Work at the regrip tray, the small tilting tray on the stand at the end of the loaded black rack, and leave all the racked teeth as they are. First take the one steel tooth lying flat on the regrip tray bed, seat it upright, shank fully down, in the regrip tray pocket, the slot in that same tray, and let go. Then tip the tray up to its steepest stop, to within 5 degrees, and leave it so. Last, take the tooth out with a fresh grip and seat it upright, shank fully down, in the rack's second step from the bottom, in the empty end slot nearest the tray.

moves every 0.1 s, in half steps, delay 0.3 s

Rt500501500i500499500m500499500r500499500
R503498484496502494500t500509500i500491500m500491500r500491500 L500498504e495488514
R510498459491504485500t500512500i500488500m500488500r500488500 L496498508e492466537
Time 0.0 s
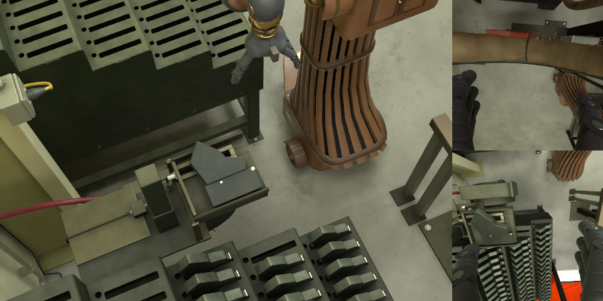C565 R510810450500600500592500539126t500425645i523574647m500574647r477574647e477784523 L802818524500600500408500462126t500576645i523426647m500426647r477426647e731796553

R518500429486508473500i500493500m500493500r500493500 L493498516498500500500e488454561
R524500400480512461500t500506502i500499501m500499501r500499501 L489498525496500498500e488452575
R527502384475514455500t500498499i500498499m500498499r500498499 L486498533496500498500e489462583
R527502378473514456500t500500499i500497499m500497499r500497499 L482498539494500498500
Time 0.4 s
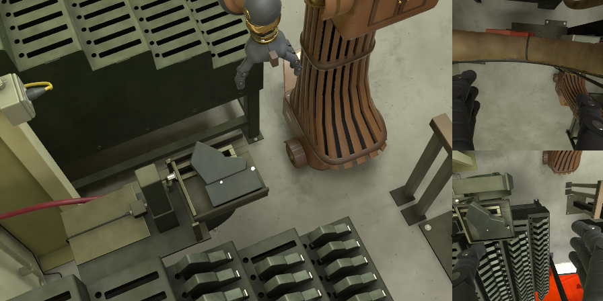C565 R512809444508600496593494537111t500434646i523563647m500563647r477563647e478783521 L802818525500600500408500462126t500576645i523426647m500426647r477426647e730793557

R525504376471516456500t500501498 L481498543494500496500
R523506376471518456500t500509501i500497501m500497501r500497501 L481496547494500496500
R519508377471518454500t500519502i500491502m500491502r500491502 L479496553494500498500
R513512375469520454500t500500499i500501500m500501500r500501500 L477498553494500498500
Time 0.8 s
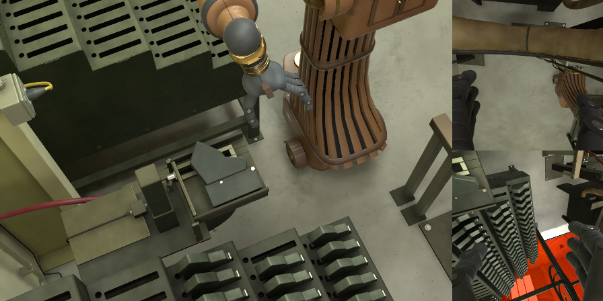C565 R517810421534592480591473531108t500435646i523561647m500561647r477561647e479785512 L799818531501600497408500461126t500576645i523426647m500426647r477426647e728784574

R507518375469526456500t500495499i500503499m500503499r500503499 L477498551494500498500
R503520376467530456500 L479498551494500498500
R495526378465534458500 L481498549494500498500
R487532383468540462500 L481500545494500498500
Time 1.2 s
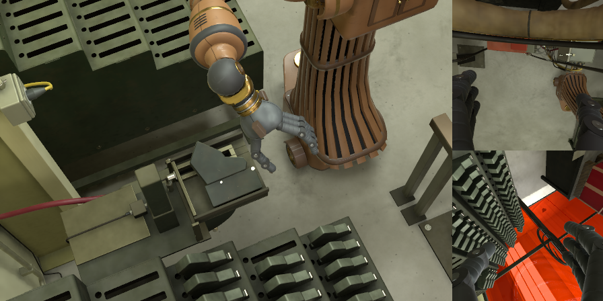C565 R522811394557570457582450527092t500446646i523556648m500556648r477556648e480790502 L795817542504600491408500461126t500576645i523426647m500426647r477426647e727784596

R478534399472544470500 L484500537496500498500
R473532425479544477500 L490500527
R472528442481540483500 L491500521500500500500
R475526457487534489500 L493498514498500500500
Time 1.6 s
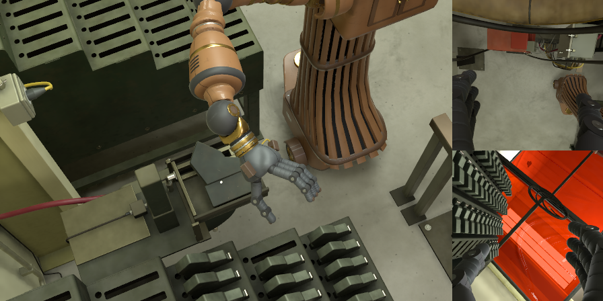C565 R521817364557536427569431520104t500438645i523561647m500561647r477561647e479797493 L790817553506599485408500461126t500576645i523426647m500426647r477426647e728794612

R483520477494524494500 L496498508
R487510491496516498500 L498500506
R490508493498514500500
R490508493498514498500 L498500504
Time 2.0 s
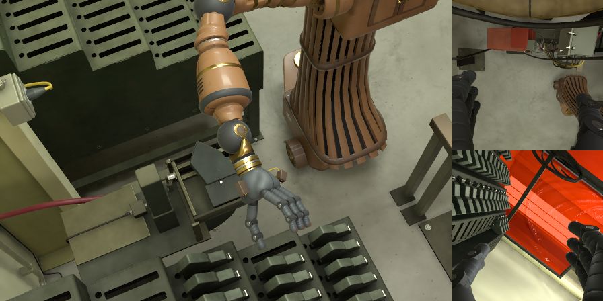C565 R515823352538522410565425510105t500438645i523561647m500561647r477561647e480801489 L788817557507598484408500461126t500576645i523426647m500426647r477426647e729800617

R491506490498514498500 L498498504
R489510491498514498500
R480516493502522500500 L500500502
R468524496506532502500 L500500502
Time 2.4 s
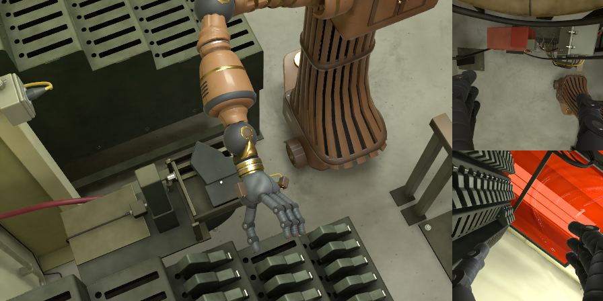C565 R512824350530520407565425505105t500438645i523561647m500561647r477561647e480802489 L788817558507599484408500461126t500576645i523426647m500426647r477426647e729801618

R458528499510540503500
R450532509516546505500
R449530517520548507500
R448528527526548506500
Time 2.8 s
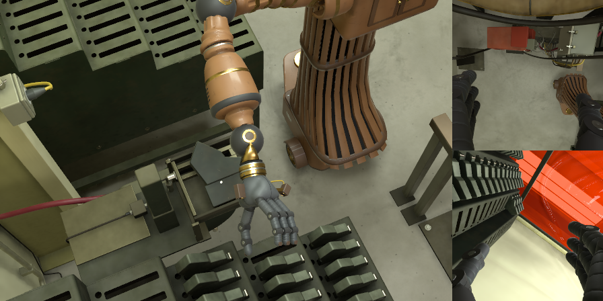C565 R507828348512521403565424492105t500438645i523561647m500561647r477561647e481801488 L788817558507599484408500461126t500576645i523426647m500426647r477426647e729801618

R446526537534548504500
R445526549542548501500
R448524561548550499500
R452522569552550495500
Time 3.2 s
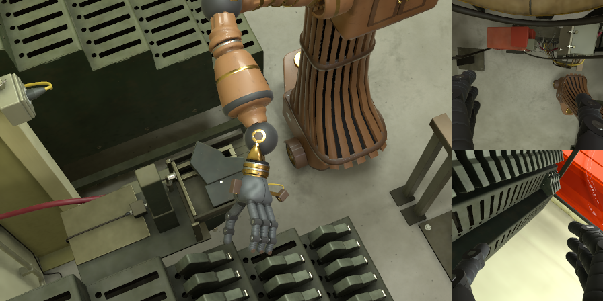C565 R494835353478537410559432457105t500438645i523561647m500561647r477561647e485796487 L788817558507599484408500461126t500576645i523426647m500426647r477426647e729801618

R460520575551550489500
R469520578549550485500
R475522580545554483500
R481526583541558484500
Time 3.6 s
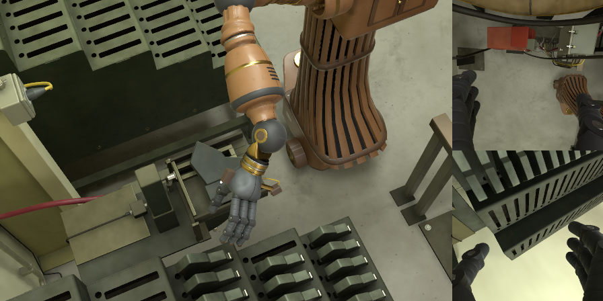C565 R483842367452565442535454419105t500438645i523561647m500561647r477561647e493788484 L788817558507599484408500461126t500576645i523426647m500426647r477426647e729801618

R487528585535560486500
R489532587527564486500
R491534591521568489500
R489536591518570493500 L498498502
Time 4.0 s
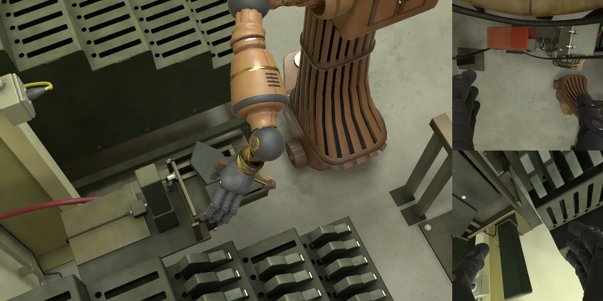C565 R478848386447584488494482402105t500438645i523561647m500561647r477561647e501786479 L788817558507599484408500461126t500576645i523426647m500426647r477426647e729801618

R489540585514570497500 L498498502
R488538575512566499500
R490530559508552502500
R490520539504536502500
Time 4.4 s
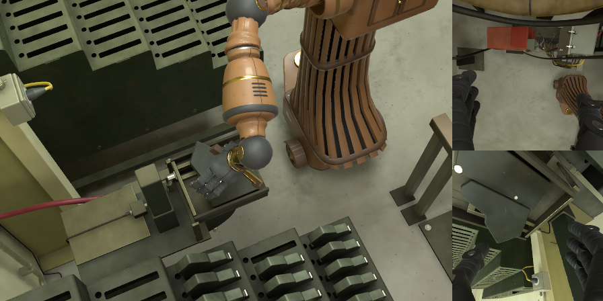C565 R477855404455587521453497412105t500438645i523561647m500561647r477561647e500790477 L788817558507599484408500461126t500576645i523426647m500426647r477426647e729801618

R493508520502518502500 L500500500
hold
hold
R500500500500500500500
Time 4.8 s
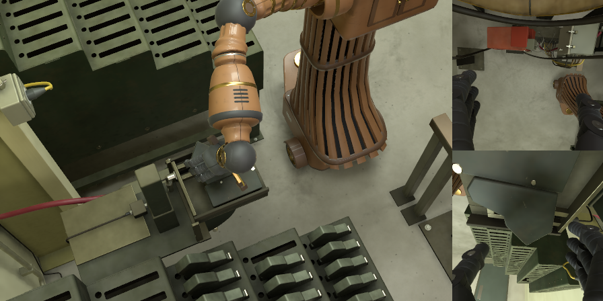C565 R475862418469585543422502438105t500438645i523561647m500561647r477561647e493796478 L788817558507599484408500461126t500576645i523426647m500426647r477426647e729801618

R498510500
R494530500500498500500
R492546500
R494548500
